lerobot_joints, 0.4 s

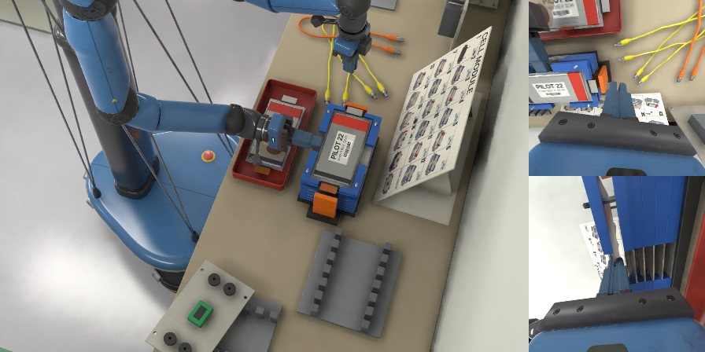R joints -34 -8 70 55 44 -136, 510 -82 100, 100 -2 0, 0 1 -100, 2. L joints -14 19 96 0 -112 -2, 537 100 195, 5 -2 -100, 27 96 0, 4. Torso joints 802. Base. Camera 704 -1035 1677, -16 46 -87, 95 31 -2
{"right_j1.pos": -33.6, "right_j2.pos": -8.2, "right_j3.pos": 70.3, "right_j4.pos": 55.5, "right_j5.pos": 43.5, "right_j6.pos": -136.2, "right_grip.pos": 2, "left_j1.pos": -14.1, "left_j2.pos": 19.3, "left_j3.pos": 96.1, "left_j4.pos": 0.2, "left_j5.pos": -112.0, "left_j6.pos": -1.8, "left_grip.pos": 4, "t1.pos": 802.0, "forward.pos": 0.0, "left.pos": 0.0, "turn_left.pos": 0.0}

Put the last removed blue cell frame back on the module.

{"right_j1.pos": -33.9, "right_j2.pos": -6.9, "right_j3.pos": 66.4, "right_j4.pos": 52.8, "right_j5.pos": 45.8, "right_j6.pos": -132.9, "right_grip.pos": 0, "left_j1.pos": -14.0, "left_j2.pos": 19.1, "left_j3.pos": 96.3, "left_j4.pos": 0.2, "left_j5.pos": -112.0, "left_j6.pos": -1.8, "left_grip.pos": 7, "t1.pos": 802.2, "forward.pos": 0.1, "left.pos": -0.1, "turn_left.pos": 0.0}
